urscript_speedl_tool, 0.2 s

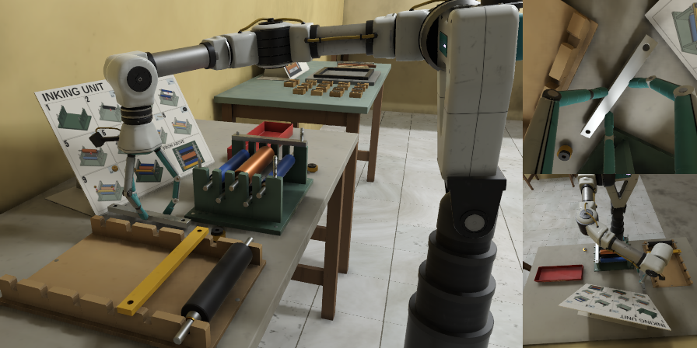R -245 431 863, 0 100 0, 33 0 95, 44, tips 0 -10 197, 33 19 199, -33 18 199. Camera 457, 0 37 93, 100 0 0

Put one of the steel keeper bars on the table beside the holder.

speedl(in_tool([-0.001, -0.002, 0.020, 0.00, 0.00, 0.00]), a=5)
rq_move(212)
set_thumb([0.000, 0.000, 0.000])
set_index([0.000, 0.000, 0.000])
set_middle([0.000, 0.000, 0.000])
